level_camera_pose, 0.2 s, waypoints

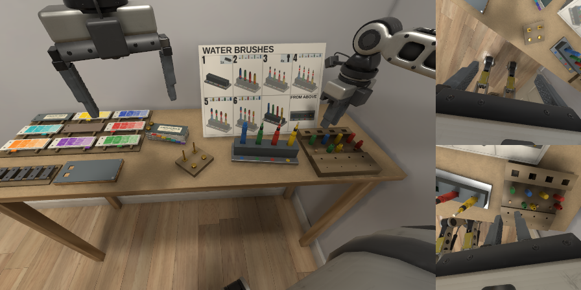R 312 307 400, 0 100 0, 90 0 43, 24. L -135 152 256, 0 100 0, 91 0 41, 110. Camera 444, 0 71 71, 100 0 0
R578577350500600500590500543024 L466538314500600500591500541110

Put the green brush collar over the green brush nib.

R582581350500600500582500557024
